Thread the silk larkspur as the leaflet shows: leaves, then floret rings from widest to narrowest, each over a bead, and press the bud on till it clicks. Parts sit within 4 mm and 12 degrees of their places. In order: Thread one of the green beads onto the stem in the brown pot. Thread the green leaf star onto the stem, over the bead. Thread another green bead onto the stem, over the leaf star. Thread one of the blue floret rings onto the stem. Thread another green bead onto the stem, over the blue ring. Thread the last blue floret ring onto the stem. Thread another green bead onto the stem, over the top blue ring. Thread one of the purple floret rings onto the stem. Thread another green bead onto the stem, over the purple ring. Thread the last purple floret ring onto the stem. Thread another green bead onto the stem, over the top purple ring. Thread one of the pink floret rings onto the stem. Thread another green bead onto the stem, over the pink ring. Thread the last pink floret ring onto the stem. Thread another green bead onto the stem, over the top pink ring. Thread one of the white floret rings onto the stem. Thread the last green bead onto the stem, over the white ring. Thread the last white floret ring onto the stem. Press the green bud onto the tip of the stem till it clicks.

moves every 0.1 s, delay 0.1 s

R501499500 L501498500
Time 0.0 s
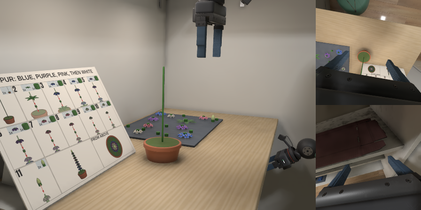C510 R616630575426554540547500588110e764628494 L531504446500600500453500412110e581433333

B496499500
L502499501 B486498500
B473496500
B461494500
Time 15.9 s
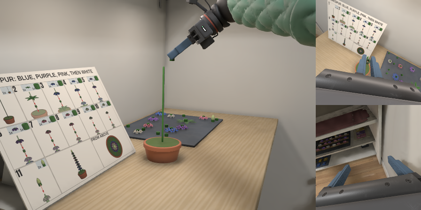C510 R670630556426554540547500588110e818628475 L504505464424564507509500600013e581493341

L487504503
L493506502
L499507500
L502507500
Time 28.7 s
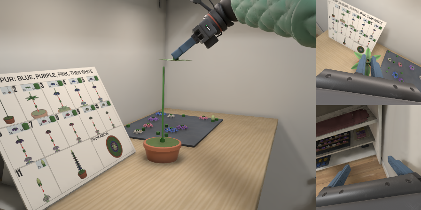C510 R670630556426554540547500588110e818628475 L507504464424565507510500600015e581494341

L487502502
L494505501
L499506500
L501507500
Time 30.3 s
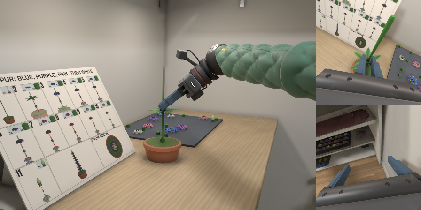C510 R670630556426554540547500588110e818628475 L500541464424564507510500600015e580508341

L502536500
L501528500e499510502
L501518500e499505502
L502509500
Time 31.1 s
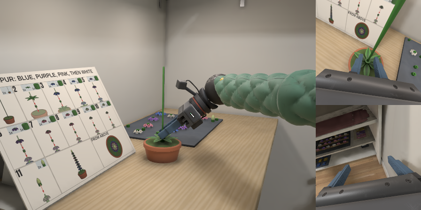C510 R670630556426554540547500588110e819628475 L500562464424564507509500600031e580514341

hold
hold
hold
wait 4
L509494499
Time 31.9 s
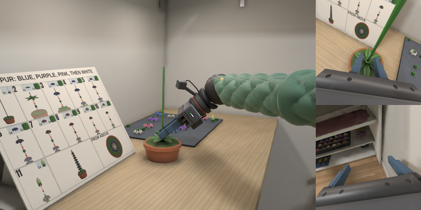C510 R670630556426554540547500588110e818628474 L500562464424564507509500600031e580514341

L519490498
L528485500500501500500
L531484505500503500497
L524487520500504500507
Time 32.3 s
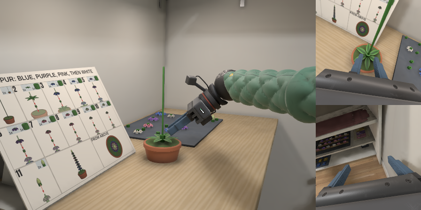C510 R670630556426554540547500588110e819628474 L508558464424564508510500599031e581514339

L513492536500505500500
L501497548500505500500e482497537
L494500549500505500500
L492501551500505500500
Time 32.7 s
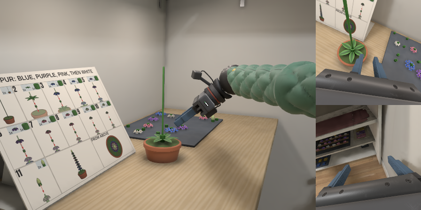C510 R670630556426554540547500588110e818628475 L512556480425564514518500598028e577513347

L492503549500506500500
L491504551500506500500
L490505549500506501500
L492510546500505501500
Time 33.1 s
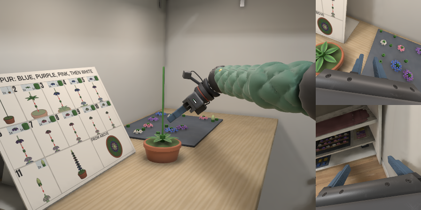C510 R670630556426554540547500588110e818628474 L507558501426565519525500597028e570513364

L494513538500505500500
L496515526
L498513513
L500507504
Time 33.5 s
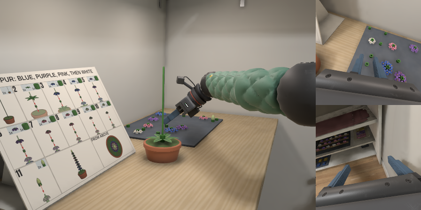C510 R670630556426554540547500588110e818628474 L504564515428565523531500595028e567516378

hold
hold
hold
L501508500e500503501
L501517500e500506502
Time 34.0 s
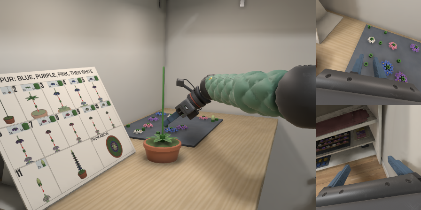C510 R670630556426554540547500588110e819628474 L504566515427565523531500595028e567518379

L501520501
L501518501
L501511500
L501503500
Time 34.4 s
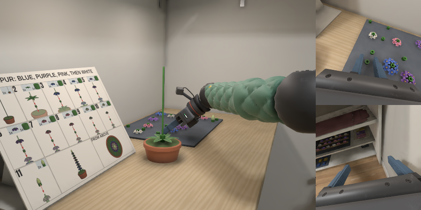C510 R670630556426554540547500588110e819628474 L504574515427565523531500595028e567521380

hold
L501499500500500501482
hold
hold
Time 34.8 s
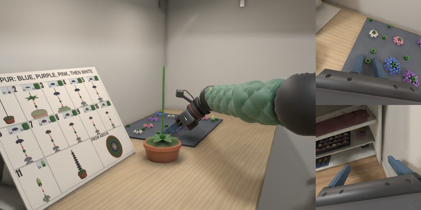C510 R670630556426554540547500588110e819628474 L504575515427564523531500595028e567521380

hold
L501496501
L502488501
L502477500
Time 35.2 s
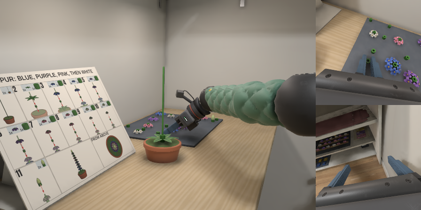C510 R670630556426554540547500588110e819628474 L504575515427564523531500595013e567521380

L502464496500499500500
L503454492500497500500
L506451484500496500500
Re496502501 L508454476500496500500e503479481
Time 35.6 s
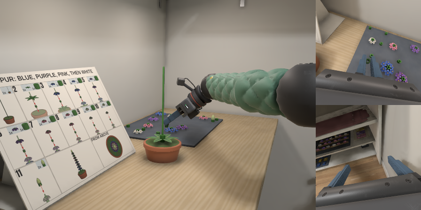C510 R670630556426554540547500588110e819628474 L505562514426564522529500596013e567516378

L509457469500496500500
L510458465500496500500
L510461464500496499500
L510461463500495500500
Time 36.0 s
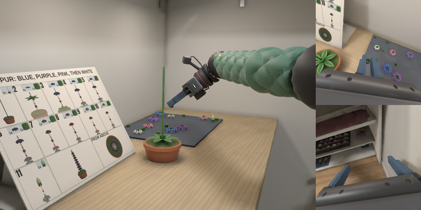C510 R670630556426554540547500588110e818628474 L508544501425564518524500597013e570507367

L511461464500495500500
L511461463500496500500
L511461463499496500500e511486474
L510462464499496500500e512484474
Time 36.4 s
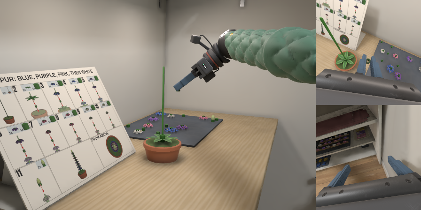C510 R670630556426554540547500588110e818628474 L512530487424564514518499598013e574502354

L508460464500496500500
L503461464500496500500
L493465468500496500500
L483472475
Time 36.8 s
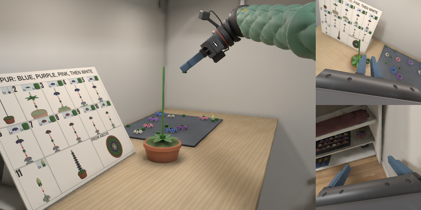C510 R670630556426554540547500588110e818628474 L515512470424564509512500599013e580496343

L479482487
L482493497
L490499501
hold
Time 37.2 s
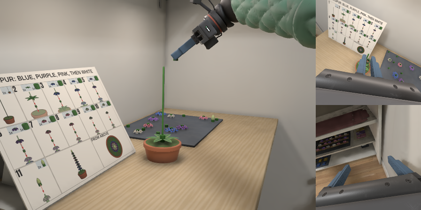C510 R670630556426554540547500588110e818628474 L507505463424564508510500600013e581494340

hold
hold
L495498502
L488499504
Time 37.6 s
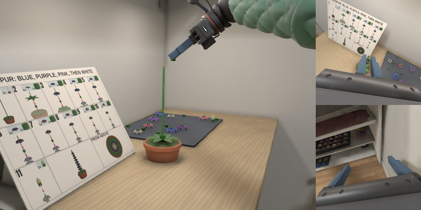C510 R670630556426554540547500588110e818628474 L506505463424564508510500600013e581495340

L486501505
L488502504
L494504502
L499506500
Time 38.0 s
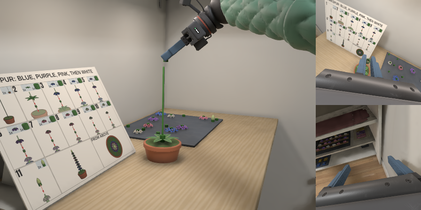C510 R670630556426554540547500588110e818628474 L500506464424564508510500600013e580495343

L502507500
L501508501e499502502
L501512501e499503502
L501518501e499506501
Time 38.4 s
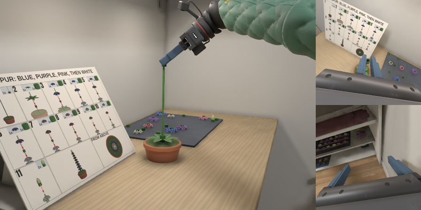C510 R670630556426554540547500588110e818628474 L500510464424564508510500600013e580496343

L502526500
L502532500500500500500
L502536500
L501537500
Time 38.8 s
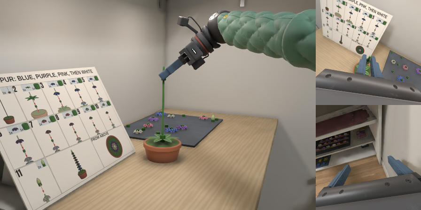C510 R670630556426554540547500588110e818628474 L500521464424564507510500600013e580500342

L501537500
L502537500e499514501
L502538500e499513501
L501536501e499514501
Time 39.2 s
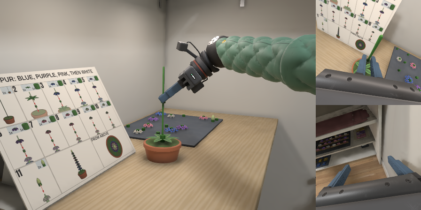C510 R670630556426554540547500588110e818628474 L500538464424564507509500600013e580506341

L501536500e499512502
L502533500e498513502
L502525500
L501517501
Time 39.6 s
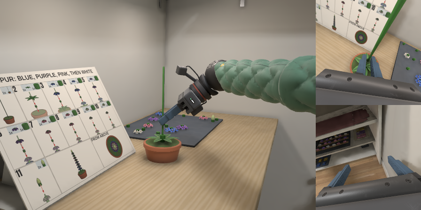C510 R670630556426554540547500588110e818628474 L500554464424564507509500600013e580511341

L501510501
L501503500500500500515
hold
hold
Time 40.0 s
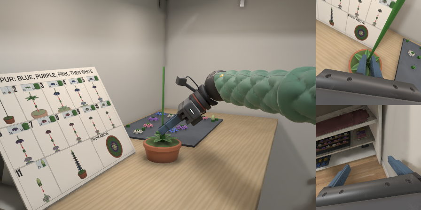C510 R670630556426554540547500588110e818628474 L500559464424564507509500600013e580514341

L501498501
hold
hold
hold
L511495499
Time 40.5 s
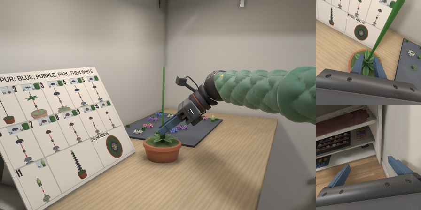C510 R670630556426554540547500588110e818628474 L500559464424564507509500600028e580514341

L521492499
L530489501
L534489508
L527491525500501500500
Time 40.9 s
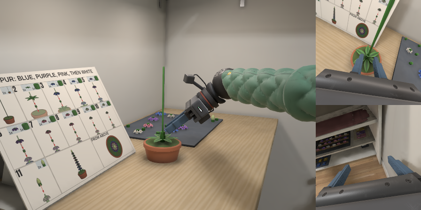C510 R670630556426554540547500588110e818628474 L507557464424564507510500600028e581513339

L514495542500503500500e484497533
L504498552499505500500
L499498554499506500500
L497500552500505500500
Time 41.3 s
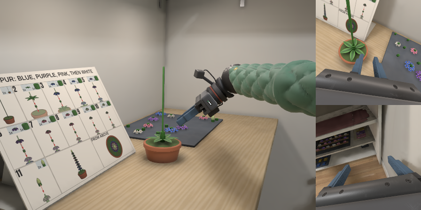C510 R670630556426554540547500588110e818628474 L514555480424564510514500599028e575512350

L496499553501505500540
L496499553500506500500
L496499552500506500500e489499545
L496499553500506501500
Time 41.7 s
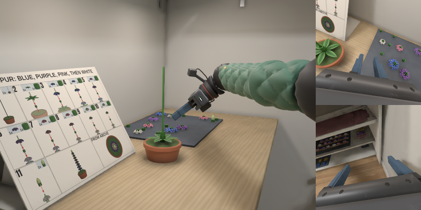C510 R670630556426554540547500588110e818628474 L511556502425565516521500598040e569513369

L496498553501506501500
L497500553501506500500
L496500553500505500500
L496499552500505501500
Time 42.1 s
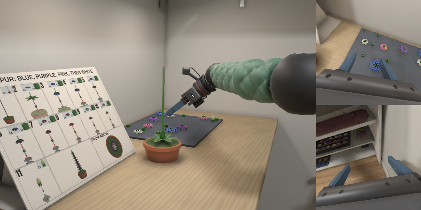C510 R670630556426554540547500588110e818628474 L509556525427564523530500596068e566513388

L496499554500506501500
L496499553500506500500e501503547
L496499553501506500500e502500548
Re498503502 L496499551501506501500e504502548
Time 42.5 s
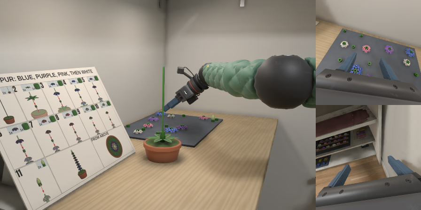C510 R670630556426554540547500588110e818628474 L507557547429565528537500593068e565514408

L496499552500506501500
L496497553500505500500
L497500552500505500500
L496499553501506501500
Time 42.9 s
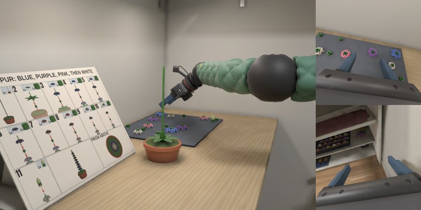C510 R670630556426554540547500588110e819628474 L504557567431564533544500590068e567514428

L496500551501506501500
L496502550500505500500
L496503551500505500500
L496508548500505501500
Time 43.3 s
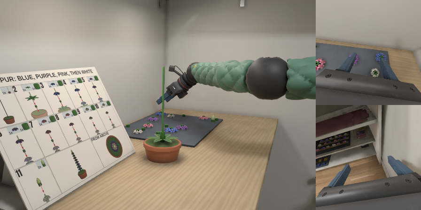C510 R670630556426554540547500588110e819628474 L502558592435565539551500586068e573516449

L496512541501504501500
L498514527
L499513512
L499508502
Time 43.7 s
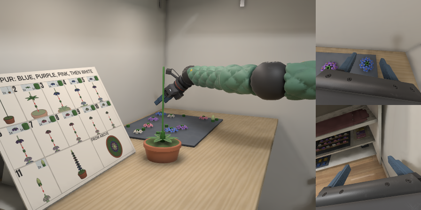C510 R670630556426554540547500588110e819628474 L500564610437565543556500583068e583520469

hold
hold
hold
hold
hold
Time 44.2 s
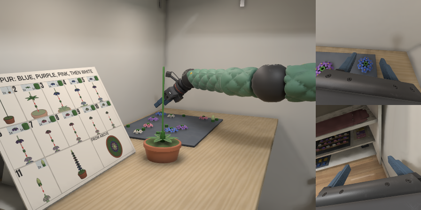C510 R670630556426554540547500588110e819628474 L500566611437564543556500583068e584522471

L500498497
hold
L500498497
hold
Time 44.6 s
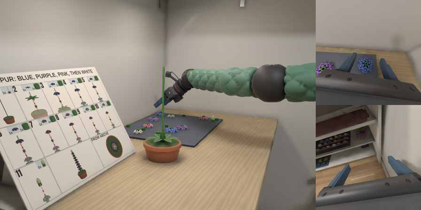C510 R670630556426554540547500588110e819628474 L500566611436564543556500583068e584522471

hold
L501507499
L501516500e506509511
L501520499
L500516499
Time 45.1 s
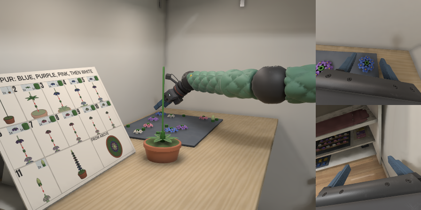C510 R670630556426554540547500588110e819628474 L500570611437564543556500583068e584523471

L500510498
L501503498
L501499498
hold
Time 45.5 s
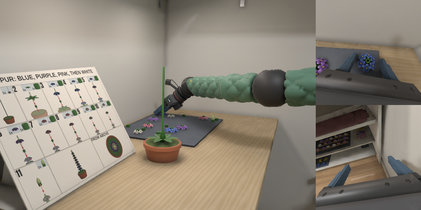C510 R670630556426554540547500588110e819628474 L500575611436564543556500583068e585526472

L501498499500500500480
hold
hold
hold
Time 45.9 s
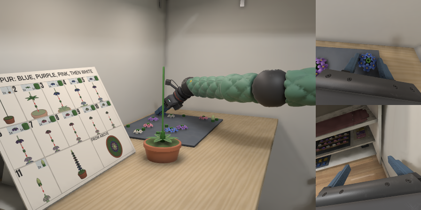C510 R670630556426554540547500588110e819628474 L500575611436564543556500583052e585526472

L501497498
L501488498500500500496
L501477497
L501464493500499500500
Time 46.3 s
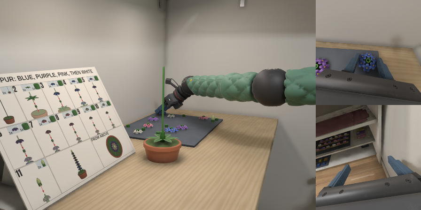C510 R670630556426554540547500588110e819628474 L500572611436564543556500583052e585525471

L502458486500498500500
L505457474500496500500
L507465461500495500500e480480463
Re497501502 L507473453500495499500
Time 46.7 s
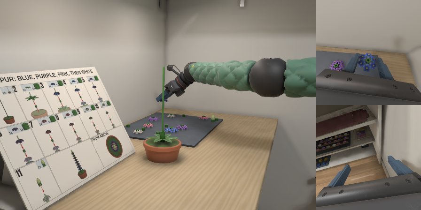C510 R670630556426554540547500588110e819628474 L501556603434564540552500585052e580517463

L508477449500495499500e480489453
L509479449500495499500e483494454
Re496504501 L509484449500495500500e486494455
L508482449500495500500
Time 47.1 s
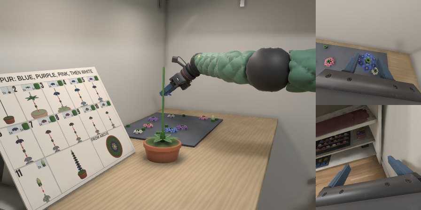C510 R670630556426554540547500588110e819627474 L505547582432564536546500589052e571510442

L509482449499495499500
L509480450499495499500
L509481449500495500500
L508481450500495500500
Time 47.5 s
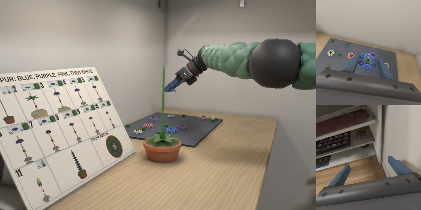C510 R670630556426554540547500588110e819628474 L508540561430564531540500592052e566505422

L508480449500494500500
L509481449499494499500
L509482450499495499500e501489460
L509481449500495500500
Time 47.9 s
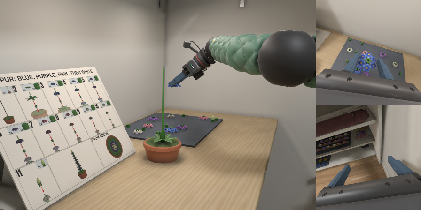C510 R670630556426554540547500588110e819628474 L512532539427564525532500595052e565502403

L510481450500494500500
L510480450500494499500
L509481450499495499500
L509481449499495500500
